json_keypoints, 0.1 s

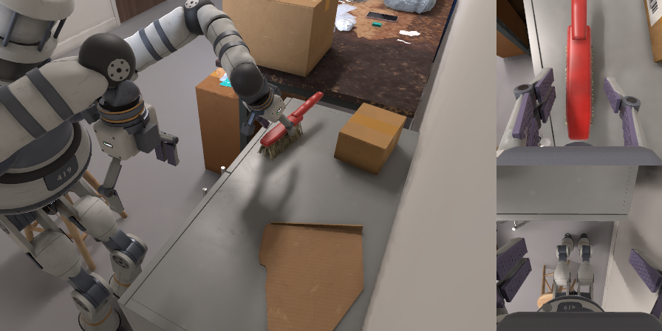R 404 -34 197, 0 0 -100, 0 -100 0, 120. L 478 380 77, 11 56 -82, 98 -19 0, 65. Camera 769 -327 646, -35 64 -69, 88 47 -1
{"right": {"points": [404.2, -34.2, 316.8, 404.5, 35.8, 196.8, 404.4, -104.1, 196.8]}, "left": {"points": [465.6, 312.7, 175.4, 520.1, 371.8, 76.7, 436.8, 388.0, 77.0]}}

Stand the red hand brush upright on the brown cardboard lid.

{"right": {"points": [404.4, -34.1, 316.7, 404.6, 35.8, 196.6, 404.6, -104.2, 196.7]}, "left": {"points": [466.9, 321.6, 161.6, 520.0, 381.7, 63.6, 440.7, 397.1, 63.3]}}
